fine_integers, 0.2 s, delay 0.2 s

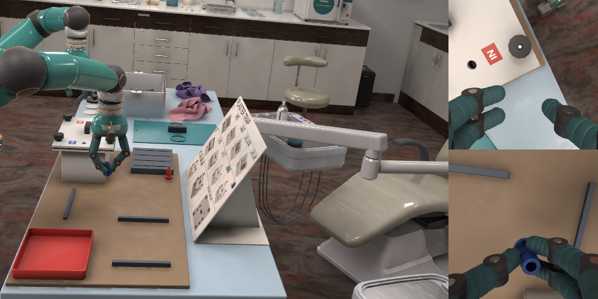R 481 -104 127, 0 -1 -100, -99 -17 0, 4, tips 0 -10 144, 12 11 146, -12 11 146. L 351 267 204, -1 0 -100, -87 50 1, 33, tips 0 26 145, 12 -25 146, -12 -24 146. Base. Camera 571 -1431 720, 14 92 -37, 99 -11 10
48146,-10409,12661,24000,-20207,86,353,0,-975,14382,1152,1077,14570,-1152,1098,14559,35089,26673,20425,15691,-27162,-89,3334,0,2597,14543,1151,-2457,14641,-1152,-2436,14627,0,0,0

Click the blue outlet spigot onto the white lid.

43264,-1514,16343,24007,-20206,14,0,0,-313,14097,1151,565,14340,-1152,534,14351,35076,26688,20414,15690,-27162,-78,3335,0,2603,14538,1152,-2486,14635,-1152,-2421,14631,-1,-4,0
